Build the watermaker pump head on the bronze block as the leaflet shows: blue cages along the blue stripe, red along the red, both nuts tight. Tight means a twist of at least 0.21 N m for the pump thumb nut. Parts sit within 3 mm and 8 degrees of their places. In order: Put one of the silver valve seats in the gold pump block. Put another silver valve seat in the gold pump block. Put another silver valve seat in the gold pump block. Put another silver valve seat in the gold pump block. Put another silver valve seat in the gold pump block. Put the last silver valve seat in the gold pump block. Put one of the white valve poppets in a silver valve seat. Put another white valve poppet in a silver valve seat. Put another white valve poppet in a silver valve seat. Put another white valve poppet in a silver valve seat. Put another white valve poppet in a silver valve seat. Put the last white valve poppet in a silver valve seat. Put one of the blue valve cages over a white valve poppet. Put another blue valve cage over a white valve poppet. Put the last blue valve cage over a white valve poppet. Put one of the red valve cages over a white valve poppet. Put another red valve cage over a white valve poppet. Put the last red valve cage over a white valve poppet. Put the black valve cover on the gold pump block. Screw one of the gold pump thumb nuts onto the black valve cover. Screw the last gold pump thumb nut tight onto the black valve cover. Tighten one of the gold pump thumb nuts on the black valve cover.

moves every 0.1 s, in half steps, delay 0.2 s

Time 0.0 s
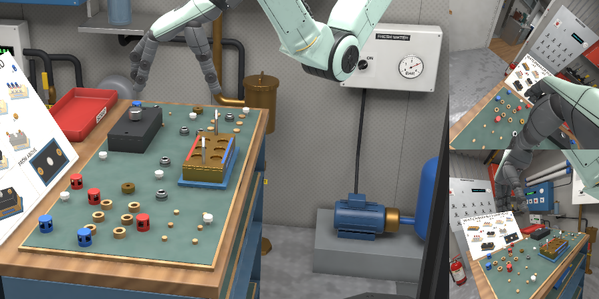C525 R478595530500600500401500513115t519487648i527625649m505626650r484626645e553595576

hold
Rm500498500
Ri497500500m500477498r500488501
Ri495500500m501448482r500451492
Ri494500499m502437455r502431465
Ri495500499m502457451r503444438
Rm502483467r504476447
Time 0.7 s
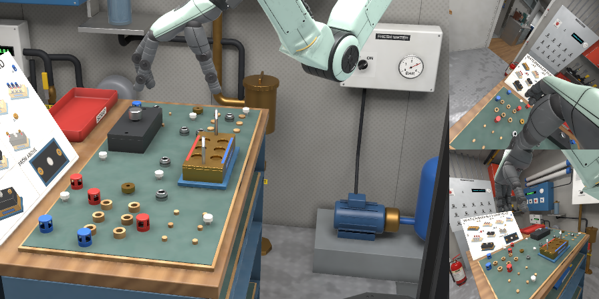C525 R478595530500600500401500513097t519487648i523624649m506582638r483588642e553595576

hold
Rm500499492
hold
B501500504
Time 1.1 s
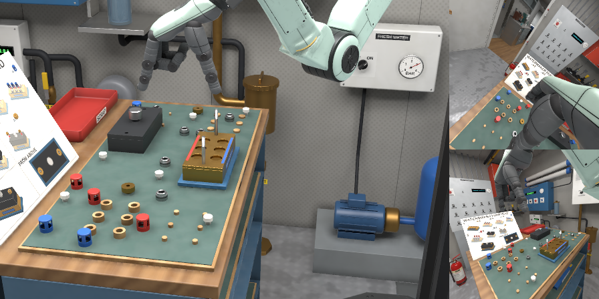C525 R478595530500600500401500513080t520487647i520620650m508553595r487549581e553595576

B504500516
R500500500 B508500531
R500502496 B511500542
R500502496 B513501550
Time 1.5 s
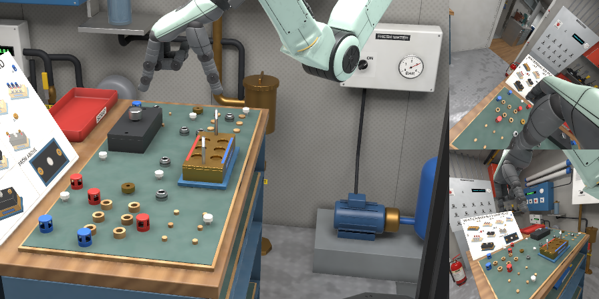C525 R480594525500600500400500510080t520487647i520620650m508553590r487549580e554595573

B514501553
B513501549
B511500541
B508500530
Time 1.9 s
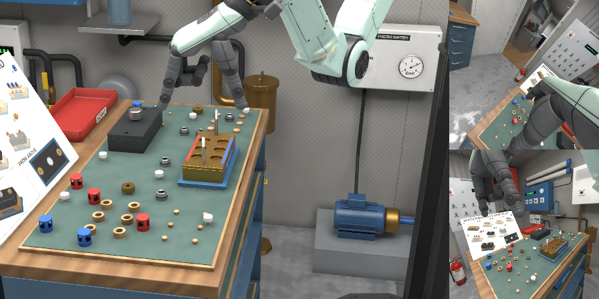C525 R492595504500600500400500494080t520487647i520620650m508553590r487549580e558595562

B504500516
R498498504
hold
hold
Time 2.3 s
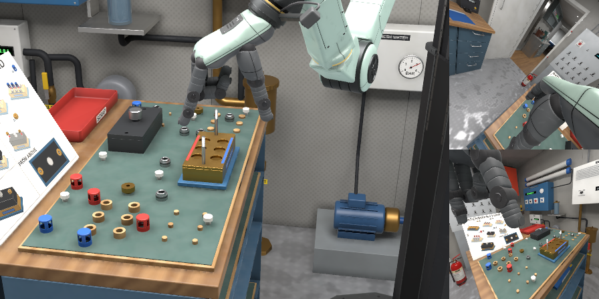C525 R499595494500600500401500487080t520487647i520620650m508553590r487549580e560595559

hold
hold
hold
hold
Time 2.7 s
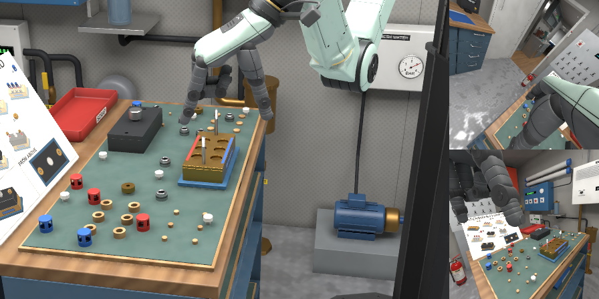C525 R498594495500600500401500487080t520487647i520620650m508553590r487549580e559595559

R501500507i500501500
R501504530496502503500t500503501i500498500
R501510560493504505500t500507501i500495500
R501518585494506506500t500510501i500492500
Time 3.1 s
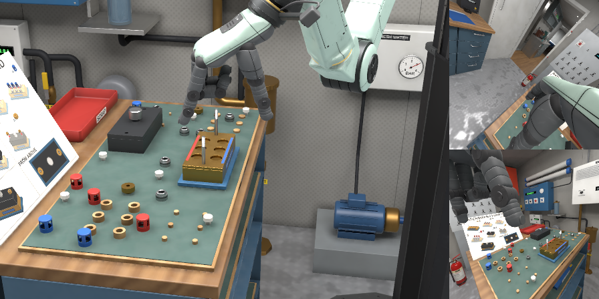C525 R499595496500600500401500487080t520487648i520620650m508553590r487549580e560597561

R502524599495506504500t500510500i500491500
R502530604498506504500t500510500i500490500
R502532604499504502500t500510500i500490500
R502532604499504502500t500510500i500490500
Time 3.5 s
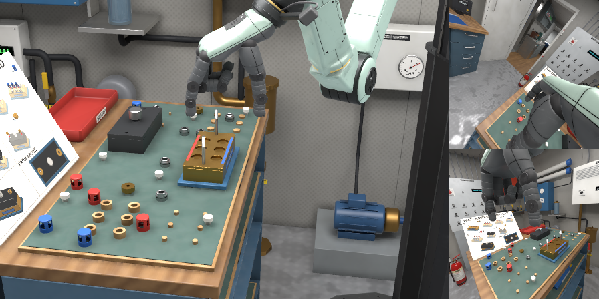C525 R499599515495600495401495491062t520499649i520609650m508553590r487549580e563609575

R502532604501504503500t500511500i500490500
R502532604502504501500t500511500i500489500
R501532601502504501500t500510500i500489500
R501534601502504501500t500510500i500495500
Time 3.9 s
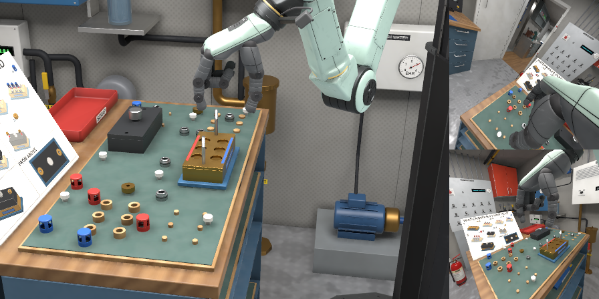C525 R500606538493600493400492494042t520513649i520595650m508553590r487549580e568619592

R501534601502504501500t500510500i500495500
R503532602502506501500t500504499i500492498m500500499r500500499
R503532602503506504500t500498500i500498500m501500500
R501534601t499500500i499500500
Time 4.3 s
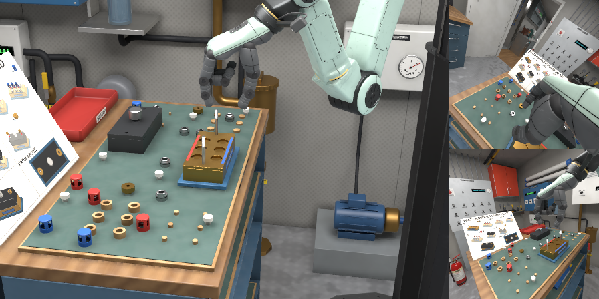C525 R500613561492599494400492497025t520525649i520587650m508552590r487549580e577626608

R501534601504504502500t500504500i500497500
R501534601t501515497i502486497m500500497r500500497
R502534599504504500500t500502500i500501500m499500500r499500500
R502534599504506500500r500500501
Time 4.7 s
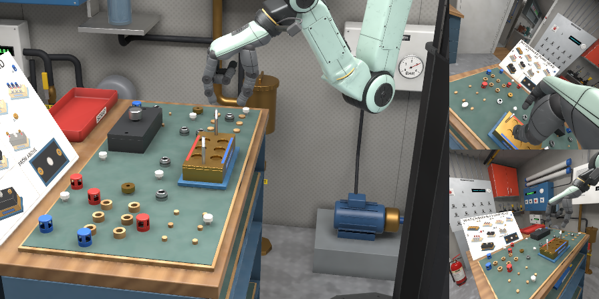C525 R501621583490599495401490500021t520527648i520582650m509552589r487549579e590629622

R502534599
R501532597504504502500r500500501
R501532597504504500500
R501532594504504500500
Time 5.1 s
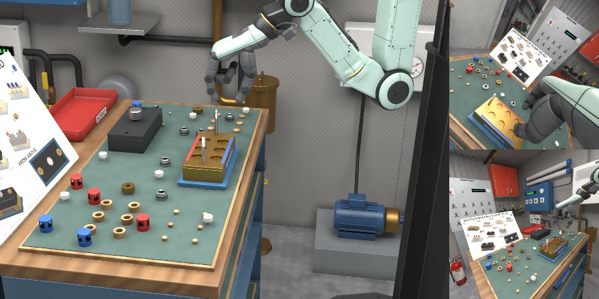C525 R501628606490599497401490503021t519528649i520585650m508552589r487549579e603630627

R502534592504506500500
R502534592
R501534594504504497500
R499534598504504497500
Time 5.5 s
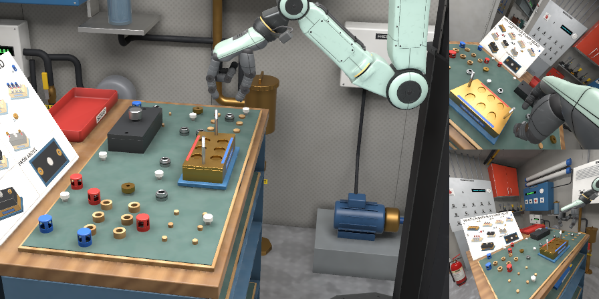C525 R502636627490600499401490505022t519528649i520585650m508552589r486549580e610629624

R499536598504506497500
R500538600503506495500
R500538600503504495500
R500542596501506494500
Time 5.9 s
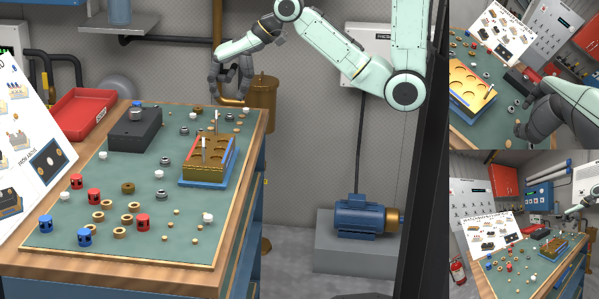C525 R502643648493600500401492509022t519528649i520585650m508552589r486549580e606629622

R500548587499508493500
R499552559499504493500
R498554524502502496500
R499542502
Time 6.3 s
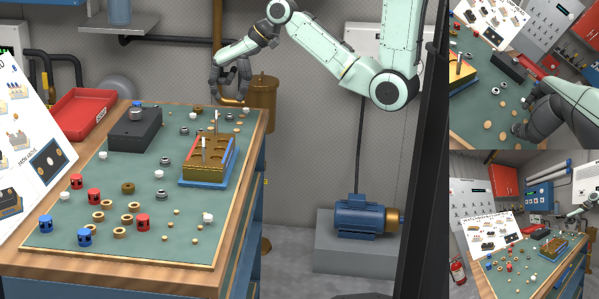C525 R503653669497600499401497512022t519528649i520585650m508552589r486549580e600630624

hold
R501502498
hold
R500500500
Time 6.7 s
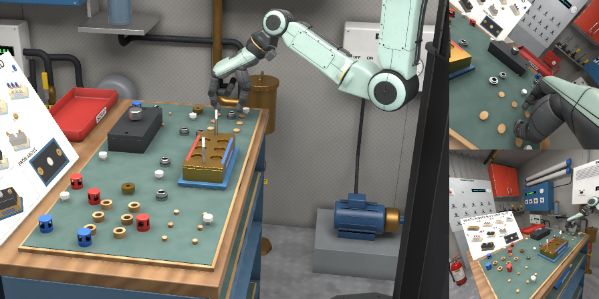C525 R503660670498600500401498513022t519528649i520585650m508552589r486549580e601630623

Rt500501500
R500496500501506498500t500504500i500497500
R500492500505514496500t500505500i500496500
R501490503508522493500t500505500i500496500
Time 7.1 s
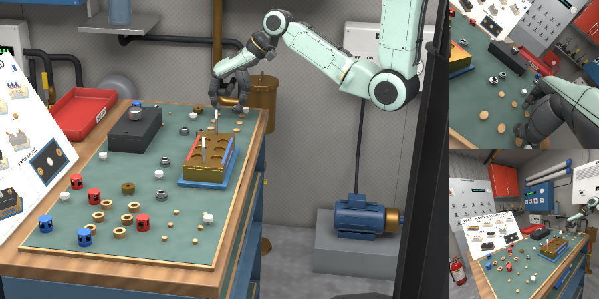C525 R503660670498600500401498514021t519528649i520585650m508552589r486549580e601630623

R504492505511526492500t500504500i500495500
R507494508511528492500t500499500i500499500
R507496508511530492500t501507498i501492498m500500499r500500499
R506498510513530493500t500501500i500498500m500500501r500499500
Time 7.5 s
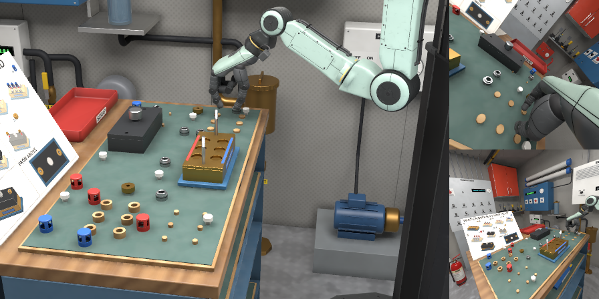C525 R504658671504600507405502531013t519534649i520580650m508552589r486549580e602630623

R506498510514530492500t500503499i500496499m500501500r500500499
R506498510512530491500t501510498i502490498m500500497r500500497
R506500510511530492500t500499501i500501501m500500501r500500501
R505500512511530492500t500501500i500499500m500500501r500500501
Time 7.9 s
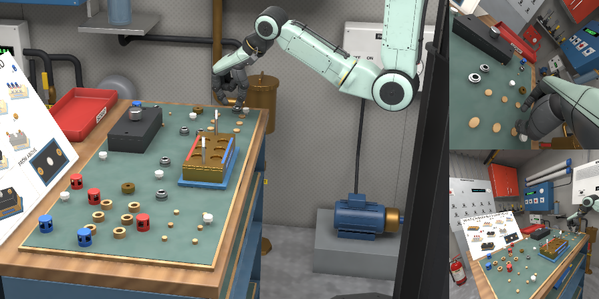C525 R506658674512598514415503552008t520537648i521575649m508553589r486548579e601630624

R505500512512528491500t499493501i499506501m500500502r500500502
R506500510512528491500
R506502510512530491500
R506502510511530492500t500499501
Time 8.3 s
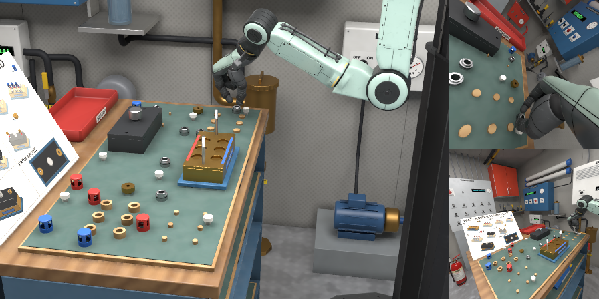C525 R507658677522596518429503571008t520537648i521575649m508552590r486548580e597630626

R504500509511528492500
R503500506509524491500
R500500504508520493500
R499502502505512496500
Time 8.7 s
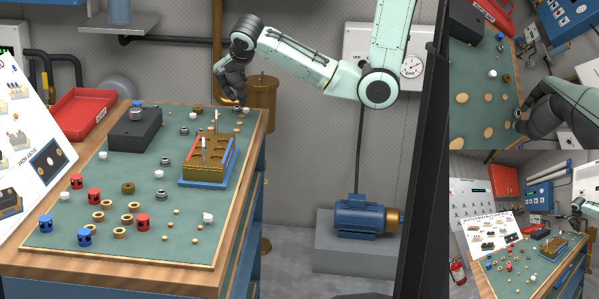C525 R509658679532593520447500585011t519535649i521577650m508552590r486548580e590629627

hold
hold
R502502501500500500500
R500520500
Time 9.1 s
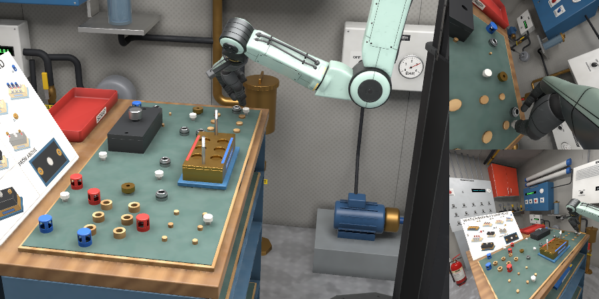C525 R509658679535591520453499588010t519535649i521577650m508552590r486548580e588629628

R501536498
R501534498
R500524500
hold
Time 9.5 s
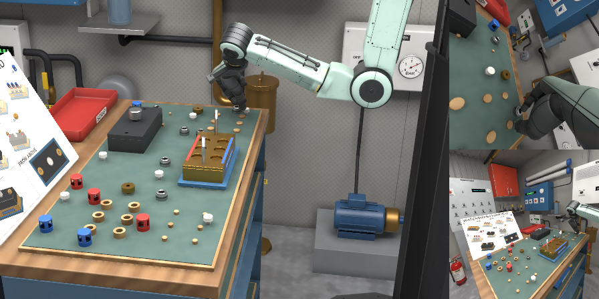C525 R509663679536591520454499589010t519535649i521576649m508552590r486548580e589629627

R498514499i499503502
Ri499504502
hold
Rt500503500i499503501
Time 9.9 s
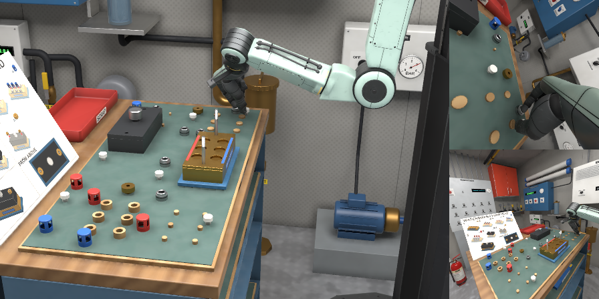C525 R509664679535591521454497589009t519535649i521574649m508552590r486548580e589629627

R500514500496496498500t500506500i500502501
R500514500496494498500t500506500
Rt500506500
Rt500503499i500498500m500500499r500500499
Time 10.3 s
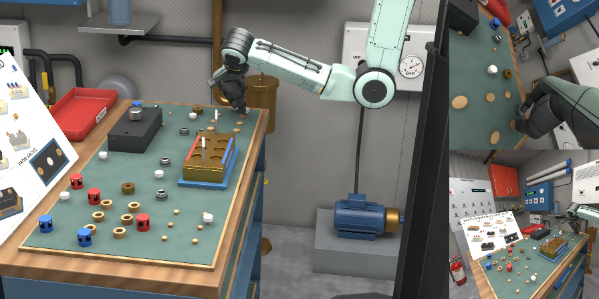C525 R509663679534591522453497588005t519539649i521574650m508552590r486548580e590630627

Rt501504498i501495499m500500497r500500497
Rm500500496r500500496
Rt500503499i501494499m500500496r500500496
R499510497m500500496r500500497
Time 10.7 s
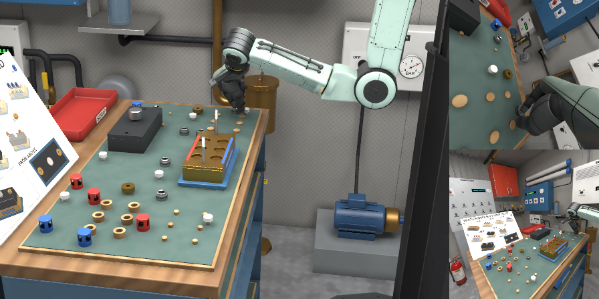C525 R509664679534591522452497588000t520545648i521572650m508552588r486548578e590630627

R500492496496502498500m500500496r500501497
R500474496498506499500t500502500i501496499
R495470497498510508500m500500498r500501498
R491478495496514516500t500503499i500498499m500501498r500501498
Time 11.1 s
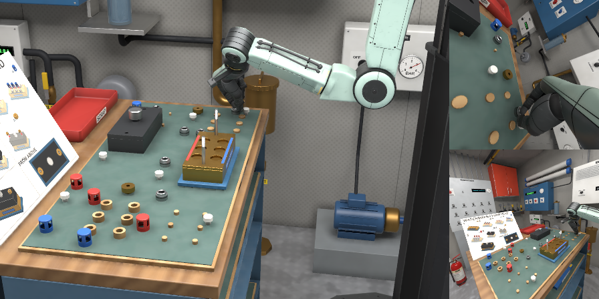C525 R509662679535592520453498588000t520547647i522567649m508553582r486549573e589630627

R487486491497516519500t499496502i499505502m500500508r500499507
R481490485497516519500
R478494481497516519500t500501500i500500501m500500505r500499505
R477494483497518519500t500498500i500499500m500500502r500500502
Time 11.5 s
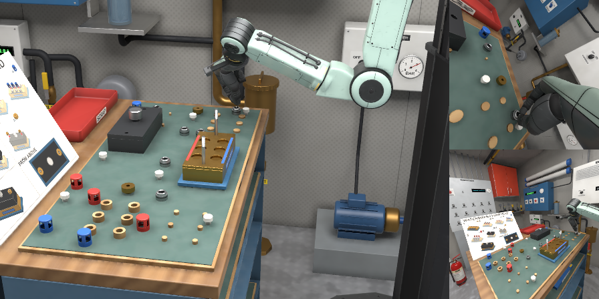C525 R506658677525595515463495593000t520546648i522569650m508552586r487549576e587629628

R477496483497518519500t500498500
R476496482497516519500
R477498480498516520500
R477498480498516520500
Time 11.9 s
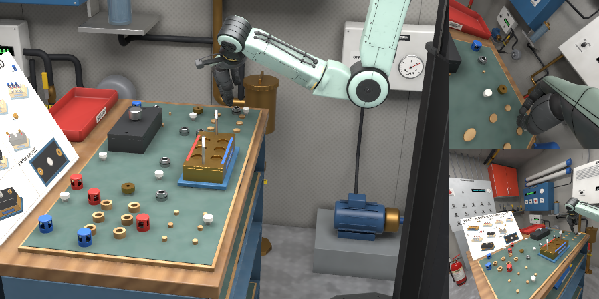C525 R501657673513599511477493597000t519544648i522569650m508552590r486548580e585629627

R477500480497516519500
R477500480497516519500
R477502480497516519500
R476504482496516520500
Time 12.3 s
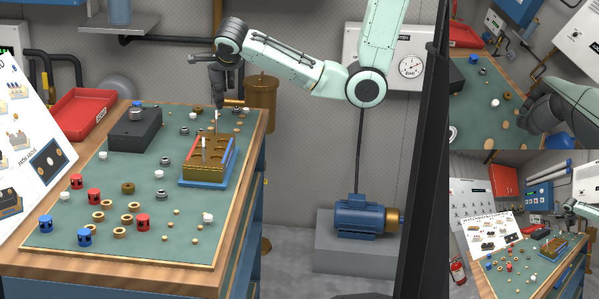C525 R495656668499600508490492599000t519544648i522569650m508552590r486548580e584629627

R476504482496516520500
R478504481497516519500
R480506482497516519500
R482510483497516519500
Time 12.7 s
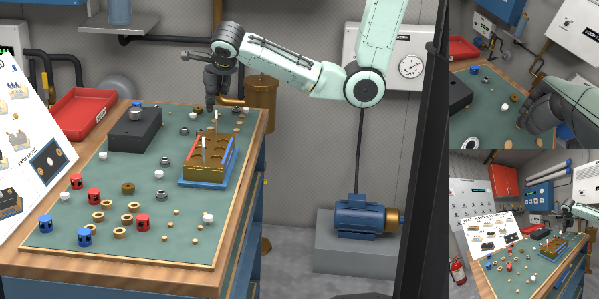C525 R489657664485599507504494600000t519544648i522569650m508552590r486548580e582629626

R488518489497516519500
R492526493498514515500
R497532496498508508500
R499532497
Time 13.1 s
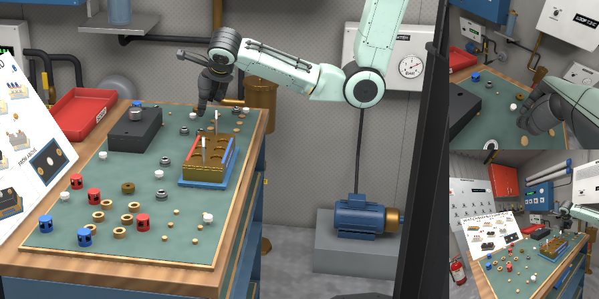C525 R485660661472596507517497598000t519544648i522569650m508552590r486548580e583629626

R500520500
hold
hold
hold
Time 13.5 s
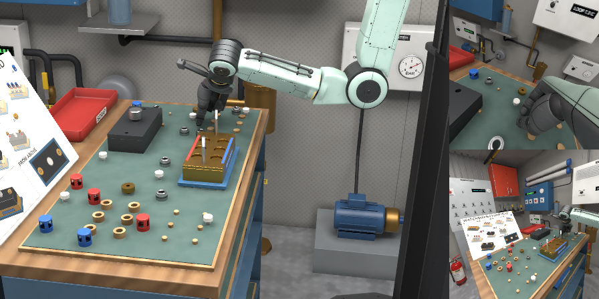C525 R484665661470595507520498598000t519544648i522569650m508552590r486548580e584629626

R495490493500492496500t500496500i499504500
R490480485501482489500t500492500i499507500
R481476476502476485500t500490500i499510500
R473476469501474482500t500489500i498511500
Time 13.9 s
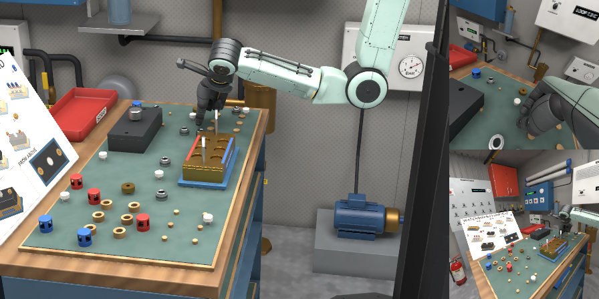C525 R483663659474596506513497599004t519540648i521573650m508552590r486548580e583629626

R472480464500474479500t500491500i499509500
R471484461500474479500
R472490464502474480500
R476498469501474482500
